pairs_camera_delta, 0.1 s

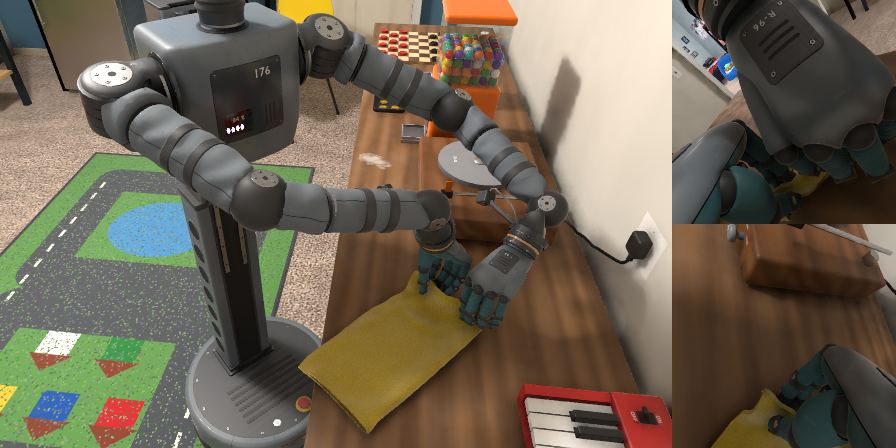R 170 112 890, -18 85 50, 72 -23 65, 4, tips 13 35 125, 19 53 126, 4 54 125, -13 49 122, -28 49 109. L 233 157 836, -17 84 51, 72 -25 65, 3, tips 16 -34 125, 21 -53 126, 5 -51 126, -12 -47 122, -28 -49 109. Camera 697, 1 -76 -65

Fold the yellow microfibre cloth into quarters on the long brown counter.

R: position x=+1 y=-11 z=-8 rotation rx=-0.1 ry=+0.0 rz=+0.1 grip=-4 thumb thumb_x=+6 thumb_y=+33 thumb_z=-14 index index_x=+0 index_y=-19 index_z=-8 middle middle_x=+0 middle_y=-8 middle_z=-5 ring ring_x=+0 ring_y=-2 ring_z=-1 little little_x=+0 little_y=+1 little_z=+0 | L: position x=+2 y=-11 z=-9 grip=-3 thumb thumb_x=+3 thumb_y=-32 thumb_z=-14 index index_x=-2 index_y=+20 index_z=-9 middle middle_x=+0 middle_y=+10 middle_z=-5 ring ring_x=+0 ring_y=-1 ring_z=+0 little little_x=+0 little_y=+0 little_z=+0
